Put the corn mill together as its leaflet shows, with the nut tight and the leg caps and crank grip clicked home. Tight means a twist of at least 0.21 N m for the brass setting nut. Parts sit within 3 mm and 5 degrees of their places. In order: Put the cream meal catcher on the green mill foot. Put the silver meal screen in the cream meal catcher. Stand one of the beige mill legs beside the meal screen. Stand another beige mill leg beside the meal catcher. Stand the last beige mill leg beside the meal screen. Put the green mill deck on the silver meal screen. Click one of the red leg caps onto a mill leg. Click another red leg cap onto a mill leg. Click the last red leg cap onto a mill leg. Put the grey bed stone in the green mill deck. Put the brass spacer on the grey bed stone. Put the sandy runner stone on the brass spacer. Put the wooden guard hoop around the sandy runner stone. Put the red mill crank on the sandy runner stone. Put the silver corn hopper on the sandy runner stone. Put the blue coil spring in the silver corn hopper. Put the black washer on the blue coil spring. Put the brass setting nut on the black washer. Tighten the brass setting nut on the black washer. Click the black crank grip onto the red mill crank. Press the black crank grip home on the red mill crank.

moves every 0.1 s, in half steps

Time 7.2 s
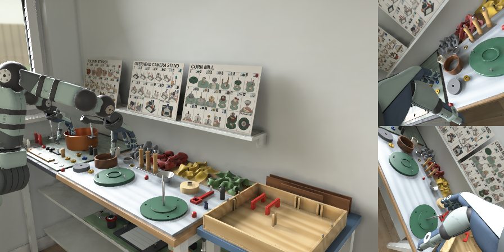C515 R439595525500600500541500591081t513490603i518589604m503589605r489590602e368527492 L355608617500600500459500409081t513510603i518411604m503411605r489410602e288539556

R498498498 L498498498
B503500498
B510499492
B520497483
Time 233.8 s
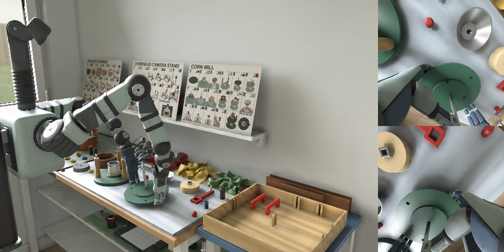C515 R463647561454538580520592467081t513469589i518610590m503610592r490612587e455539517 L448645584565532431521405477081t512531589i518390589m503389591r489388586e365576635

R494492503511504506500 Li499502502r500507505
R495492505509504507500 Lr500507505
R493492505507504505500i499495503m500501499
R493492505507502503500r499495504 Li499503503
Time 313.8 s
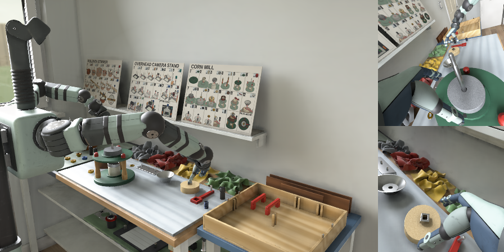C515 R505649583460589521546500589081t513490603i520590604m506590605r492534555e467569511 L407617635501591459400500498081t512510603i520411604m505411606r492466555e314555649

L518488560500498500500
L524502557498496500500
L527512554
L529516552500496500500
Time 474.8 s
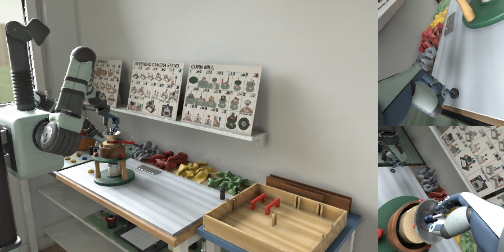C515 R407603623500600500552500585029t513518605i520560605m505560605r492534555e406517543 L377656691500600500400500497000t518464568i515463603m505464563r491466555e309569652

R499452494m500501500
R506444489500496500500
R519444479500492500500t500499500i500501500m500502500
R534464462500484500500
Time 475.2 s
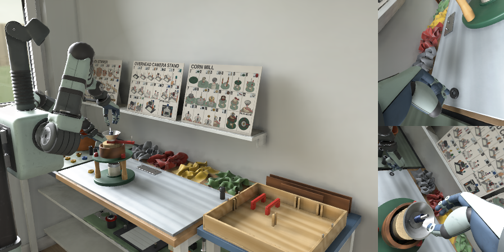C515 R409592621500600501549500587031t513518605i520561606m505561605r492534555e406513536 L377656691500600500400500497000t518464568i515463603m505464563r491466555e309569652

R546492446500478500500i500502500
R550508437500474500500t500498500m500501500e570500444
R550510437500472500500
R547510438500472500500t500498500i500501500m500502500
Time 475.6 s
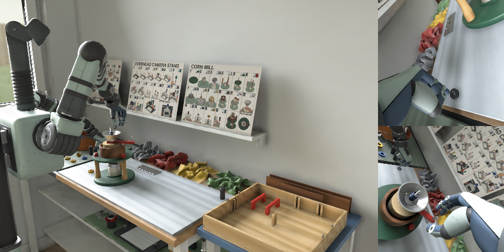C515 R420594608500600500531500595034t513516605i520562606m505562605r492534555e419512524 L378656691500600500400500497000t518464568i515463603m505464563r491466555e309569652

R547510438500472500500
R549510437498472500500t500498500i500502500m500502500
R551508439500474500500
R546506446500478500500t500498500i500502500m500501500
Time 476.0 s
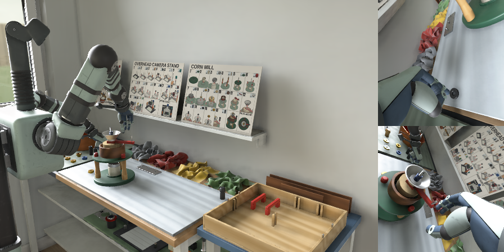C515 R430596596500600501513499599037t513515605i520564606m505564605r492534555e431515509 L377656691500600500400500497000t518464568i515463603m505464563r491466555e309569652

R537506453500480500500
R527504465500484498500m500501500
R518504477500490500500t500499500
R510502486500496500500
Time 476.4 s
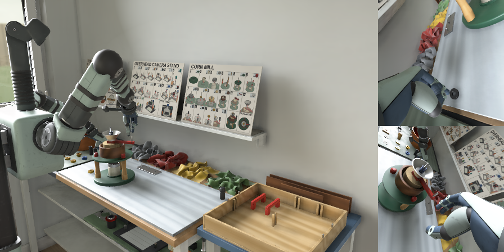C515 R435597590500600501503499600039t513513605i520565606m505565605r492534555e437519501 L378656691500600500400500497000t518464568i515463603m505464563r491466555e309569652

hold
hold
hold
Lt500499501i499497501
Lt500500512i498484504
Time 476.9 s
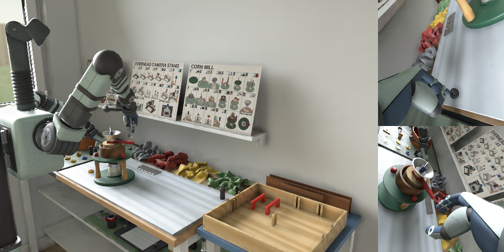C515 R435597590500600500503500600039t513513605i520565606m505565605r492534555e437519500 L377656691500600500400500497000t518463568i515462604m505464563r491466555e309569652

Lt497514531i497471505
Lt495537535i497457501
Lt495546523i499460497
Lt498534508
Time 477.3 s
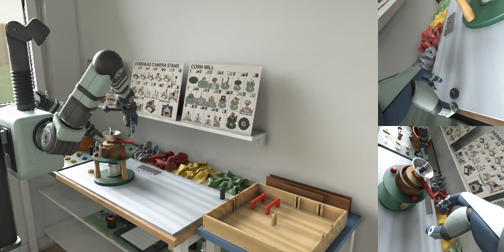C515 R435597590500600500503500600039t513513605i520565606m505565605r492534555e437519500 L377656691500600500400500497045t513499605i512419606m505464563r491466555e309569652

Lt500518499
Lt500507499
hold
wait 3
L500500498t500498501i500503501
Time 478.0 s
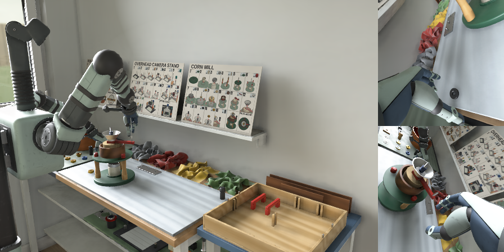C515 R435597590500600500503500600039t513513605i520565606m505565605r492534555e437519500 L377656691500600500400500497060t512510603i513413604m505464563r491466555e309569652

L500502498t500494501i500505501
L500506498t500492500i500508497
L502510498t500489496i500509493
L502510498t500490494i500509488
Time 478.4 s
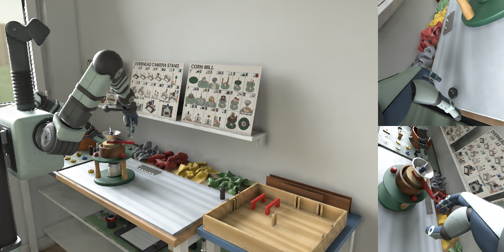C515 R435597590500600500503500600039t513513605i520565606m505565605r492534555e437519500 L378658691500600500400500497044t512501603i513424601m505464563r491466555e310570652

L502508498i500509488
L500508498t501500495i501510493
L499510496i500504497
L499508496t499505491i501503499
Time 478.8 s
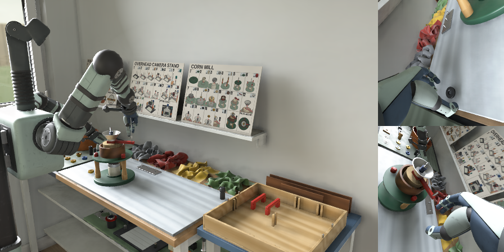C515 R435597590500600500503500600039t513513605i520565606m505565605r492534555e437519500 L378660691500600500400500498032t514493602i513434592m505464563r491466555e310571652

L500508498t499501488i500502499
L500508498t499496491i500503500
L500510498t500492494
L500510498t500499500i500502500
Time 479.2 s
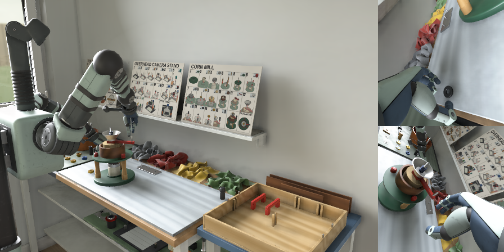C515 R435597590500600500503500600039t513513605i520565606m505565605r492534555e437519500 L378663691500600500400500497026t513489591i513436591m505464563r491466555e311573652

L500508498t500493500i501508498m500500498r500500498
L501506496t500500499i500499500m501500500r501500500
L499504496t501498498r500500501
L500502498t501499498m500500501r500500501
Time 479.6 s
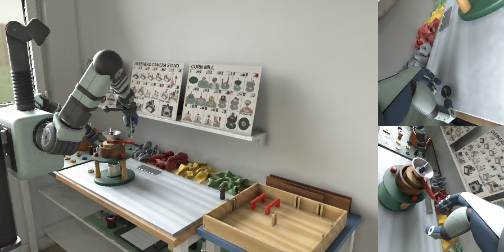C515 R435597590500600500503500600039t513513605i520565606m505565605r492534555e437519500 L378664691500600500400500497024t513487591i514437591m506464563r492466555e312574652

Li500499500
Lt500498500
Lt500499500
hold
L501500496
L501504496
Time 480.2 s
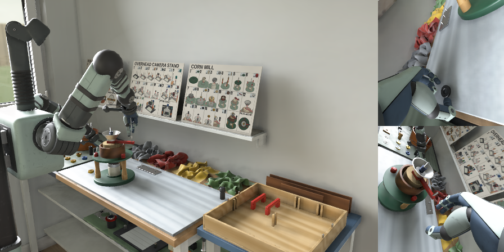C515 R435597590500600500503500600039t513513605i520565606m505565605r492534555e437519500 L378665691500600500400500497022t514485590i514437591m505464563r492466556e312574652

hold
hold
L500498498
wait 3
L500500498
hold
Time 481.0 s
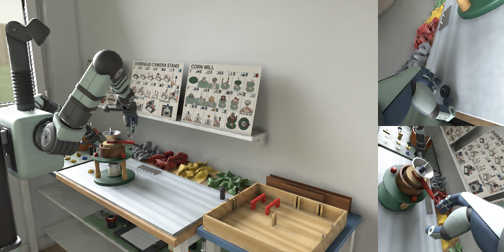C515 R435597590500600500503500600039t513513605i520565606m505565605r492534555e437519500 L378665691500600500400500497022t514485590i514437591m505464563r492466556e312575653

L499500496
L499500496
L499502496
hold
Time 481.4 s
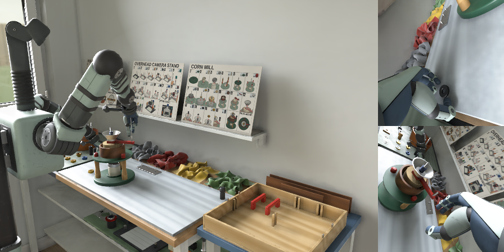C515 R435597590500600500503500600039t513513605i520565606m505565605r492534555e437519500 L378666691500600500400500497022t514485590i514437591m505464563r492466556e313575653

L500500498
Li500499501
R500500498
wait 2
Lt500499500i500501501
Lt500496500i500505500
hold
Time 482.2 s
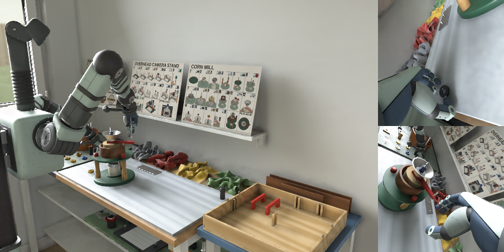C515 R435597590500600500503500600039t513513605i520565606m505565605r492534555e437519500 L379666691500600500400500498019t514483590i514439591m505464563r492466556e313575653

Lt500495500i500505500
Li501505500
hold
Lt501498500i501505500
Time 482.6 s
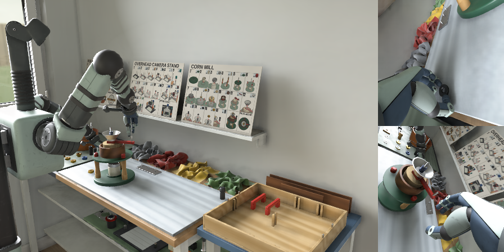C515 R435597590500600500503500600039t513513605i520565606m505565605r492534555e437519500 L378666691500600500400500497013t514479591i515444591m505464563r492466556e313575653

Lt501498500i500505500
Lt501497500i500502500
Lt500500499
Lt500498499i501503499m500500498r500500498
Lt500497498i501504498m500500497
Lt500496499i501505498r500500497
Lt500496499i500505499m500500497
Lt500498500i500504500m500500497r500500498
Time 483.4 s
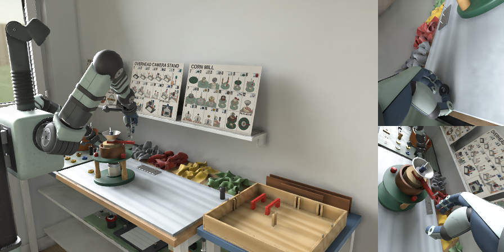C515 R435597590500600500503500600039t513513605i520565606m505565605r492534555e437519500 L378666691500600500400500497010t514477590i515445591m505464560r492466553e313575653

Li500504499r500500498
Lt500497499i501505498m500500497r500500498
Lr500500498
Lm500500497r500500498
Lr500499498
Lr500499498
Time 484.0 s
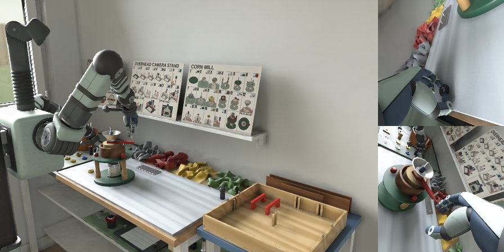C515 R435597590500600500503500600039t513513605i520565606m505565605r492534555e437519500 L378666691500600500400500497010t514477590i515446591m505464554r492466549e313575653

Lm500499499
hold
Lm500499499r500499499
hold
L499498496
hold
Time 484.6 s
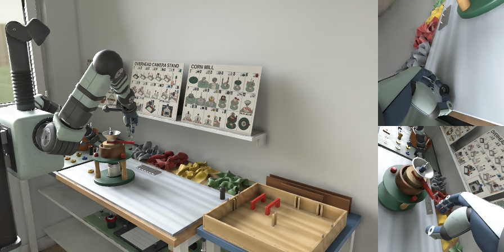C515 R435597590500600500503500600039t513513605i520565606m505565605r492534555e437519500 L378666691500600500400500497010t514477590i515446591m505462553r492464547e313575653

hold
L500496498t500499499i500503499m500500501r500500501
L500492498m500500502r500501502
L500488498m500501503
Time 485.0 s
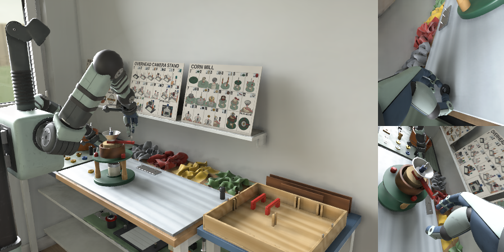C515 R435597590500600500503500600039t513513605i520565606m505565605r492534555e437519500 L378665691499600500400499497010t514477590i515446591m505463554r492465548e313575653

L500484498r500501502
L500480500i500503499m500500502
L500478498t500498500
L500476498r500500501
